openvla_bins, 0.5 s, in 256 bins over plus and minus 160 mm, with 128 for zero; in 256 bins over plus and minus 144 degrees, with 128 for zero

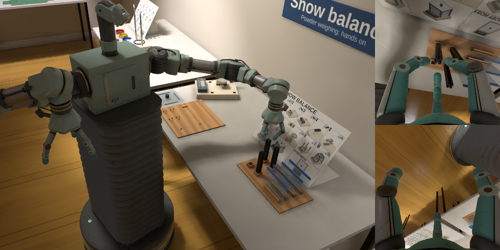R -367 77 1026, -2 82 58, 77 -36 54, 142, tips 0 -82 147, 71 41 147, -71 41 147. L 366 49 1463, -3 82 58, 94 21 -26, 36, tips 0 26 147, 22 -13 147, -22 -13 146. Base. Camera 1029, 2 -82 -58

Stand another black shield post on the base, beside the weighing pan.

128 128 128 128 128 128 255 128 128 128 128 128 128 128 128 128 128 168 156 128 128 128 64 128 128 128 128 128 128 128 128 128 128 128 128
